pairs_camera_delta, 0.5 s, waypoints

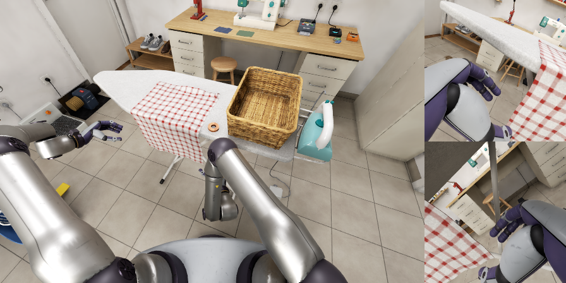R -30 123 871, -75 -33 57, 63 -61 48, 54, tips 17 16 137, 26 87 138, 5 87 138, -15 87 134. L -448 -41 831, 79 16 58, 27 77 -58, 54, tips 16 -16 137, 26 -86 138, 6 -87 138, -15 -87 134. Camera 1436, 0 -61 -79

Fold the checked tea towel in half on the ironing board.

R: position x=-43 y=-22 z=+16 rotation rx=+2.2 ry=-1.4 rz=+1.1 grip=+1 thumb thumb_x=+0 thumb_y=+0 thumb_z=+0 index index_x=+0 index_y=+0 index_z=+0 ring ring_x=+0 ring_y=+0 ring_z=+0 | L: position x=+18 y=+48 z=+125 rotation rx=+2.9 ry=+4.1 rz=-9.2 grip=-1 thumb thumb_x=+0 thumb_y=-1 thumb_z=+0 index index_x=+0 index_y=+0 index_z=+0 ring ring_x=+0 ring_y=+1 ring_z=+0
